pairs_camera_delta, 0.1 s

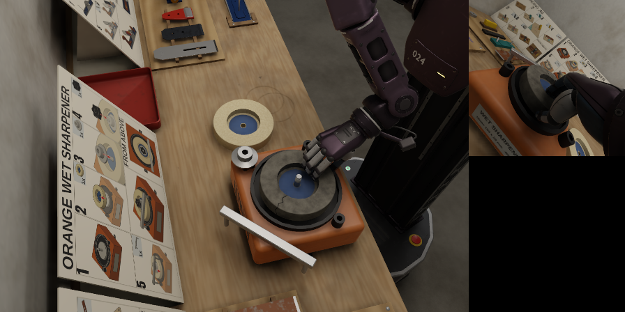R 180 35 845, -28 65 71, -83 21 -52, 27, tips 13 19 104, 17 59 105, 3 59 105, -11 64 102, -24 61 92. Base. Camera 1676, 2 -57 -82

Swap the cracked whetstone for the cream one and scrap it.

position x=-1 y=-1 z=+0 rotation rx=-1.3 ry=-0.4 rz=+0.9 grip=-15 thumb thumb_x=+4 thumb_y=+34 thumb_z=-14 index index_x=+1 index_y=-18 index_z=-6 middle middle_x=+1 middle_y=-9 middle_z=-3 ring ring_x=+1 ring_y=-7 ring_z=-1 little little_x=+1 little_y=-5 little_z=+0 | base forward=+0 left=+0 turn_left=+0.0
